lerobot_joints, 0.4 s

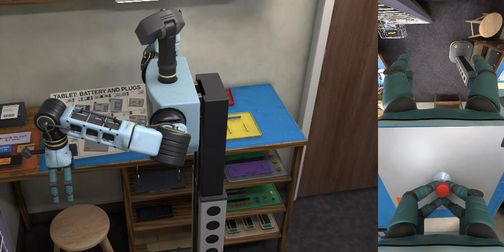R joints 40 119 -137 130 -10 -18 -13, -13 -416 888, 0 0 -100, -2 100 0, 5, tips 19 -9 130, 19 13 130, -19 7 127, -19 -3 127. L joints -1 121 21 96 123 -103 106, 387 409 1341, 0 0 -100, 0 -100 0, 112, tips 19 66 131, 19 -66 131, -19 -66 131, -19 66 131. Torso joints 840. Base. Camera 207 1409 2227, -13 -80 -59, -99 16 1
{"right_j1.pos": 39.6, "right_j2.pos": 119.4, "right_j3.pos": -137.1, "right_j4.pos": 130.3, "right_j5.pos": -10.1, "right_j6.pos": -18.5, "right_j7.pos": -12.8, "right_grip.pos": 4, "right_thumb_x.pos": 18.6, "right_thumb_y.pos": -8.5, "right_thumb_z.pos": 129.5, "right_index_x.pos": 18.6, "right_index_y.pos": 12.7, "right_index_z.pos": 129.7, "right_middle_x.pos": -18.6, "right_middle_y.pos": 6.7, "right_middle_z.pos": 127.4, "right_ring_x.pos": -18.6, "right_ring_y.pos": -3.1, "right_ring_z.pos": 127.1, "left_j1.pos": -0.9, "left_j2.pos": 120.6, "left_j3.pos": 20.5, "left_j4.pos": 96.0, "left_j5.pos": 123.5, "left_j6.pos": -103.4, "left_j7.pos": 106.0, "left_grip.pos": 100, "left_thumb_x.pos": 18.6, "left_thumb_y.pos": 66.1, "left_thumb_z.pos": 131.1, "left_index_x.pos": 18.6, "left_index_y.pos": -66.1, "left_index_z.pos": 131.0, "left_middle_x.pos": -18.6, "left_middle_y.pos": -66.1, "left_middle_z.pos": 131.0, "left_ring_x.pos": -18.6, "left_ring_y.pos": 66.1, "left_ring_z.pos": 131.0, "t1.pos": 840.2, "forward.pos": 0.0, "left.pos": 0.0, "turn_left.pos": 0.0}

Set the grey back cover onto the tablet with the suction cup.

{"right_j1.pos": 37.3, "right_j2.pos": 121.3, "right_j3.pos": -135.1, "right_j4.pos": 131.8, "right_j5.pos": -9.8, "right_j6.pos": -17.8, "right_j7.pos": -13.6, "right_grip.pos": 0, "right_thumb_x.pos": 18.6, "right_thumb_y.pos": 12.1, "right_thumb_z.pos": 118.2, "right_index_x.pos": 18.6, "right_index_y.pos": -22.7, "right_index_z.pos": 105.9, "right_middle_x.pos": -18.6, "right_middle_y.pos": -19.3, "right_middle_z.pos": 109.4, "right_ring_x.pos": -18.6, "right_ring_y.pos": 22.5, "right_ring_z.pos": 108.2, "left_j1.pos": -0.9, "left_j2.pos": 120.6, "left_j3.pos": 20.5, "left_j4.pos": 96.0, "left_j5.pos": 123.5, "left_j6.pos": -103.4, "left_j7.pos": 106.0, "left_grip.pos": 100, "left_thumb_x.pos": 18.6, "left_thumb_y.pos": 66.1, "left_thumb_z.pos": 131.1, "left_index_x.pos": 18.6, "left_index_y.pos": -66.1, "left_index_z.pos": 131.0, "left_middle_x.pos": -18.6, "left_middle_y.pos": -66.1, "left_middle_z.pos": 131.0, "left_ring_x.pos": -18.6, "left_ring_y.pos": 66.1, "left_ring_z.pos": 131.0, "t1.pos": 840.3, "forward.pos": 0.2, "left.pos": -0.2, "turn_left.pos": 0.0}
